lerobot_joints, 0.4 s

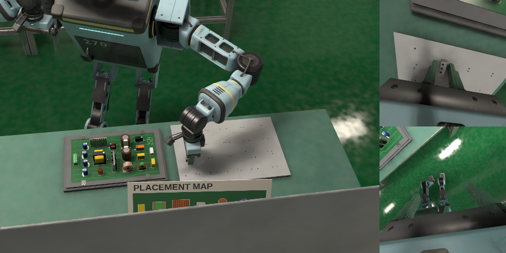R joints 132 43 -59 131 -53 112 -82, 299 -179 1134, 0 0 -100, 0 -100 0, 110. L joints 102 70 -79 105 -96 88 -36, 473 408 878, 0 0 -100, -94 -34 0, 26. Torso joints 400. Base. Camera 1500 529 2267, -64 -8 -76, -19 98 6
{"right_j1.pos": 131.8, "right_j2.pos": 42.7, "right_j3.pos": -59.1, "right_j4.pos": 130.5, "right_j5.pos": -53.2, "right_j6.pos": 111.6, "right_j7.pos": -81.9, "right_grip.pos": 100, "left_j1.pos": 102.4, "left_j2.pos": 70.2, "left_j3.pos": -79.4, "left_j4.pos": 104.6, "left_j5.pos": -95.7, "left_j6.pos": 87.7, "left_j7.pos": -35.9, "left_grip.pos": 23, "t1.pos": 399.8, "forward.pos": 0.0, "left.pos": 0.0, "turn_left.pos": 0.0}

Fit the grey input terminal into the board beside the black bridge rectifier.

{"right_j1.pos": 131.8, "right_j2.pos": 42.7, "right_j3.pos": -59.1, "right_j4.pos": 130.5, "right_j5.pos": -53.2, "right_j6.pos": 111.6, "right_j7.pos": -81.9, "right_grip.pos": 100, "left_j1.pos": 102.4, "left_j2.pos": 70.3, "left_j3.pos": -79.4, "left_j4.pos": 104.6, "left_j5.pos": -95.7, "left_j6.pos": 87.7, "left_j7.pos": -35.9, "left_grip.pos": 0, "t1.pos": 399.8, "forward.pos": 0.2, "left.pos": -0.1, "turn_left.pos": 0.0}
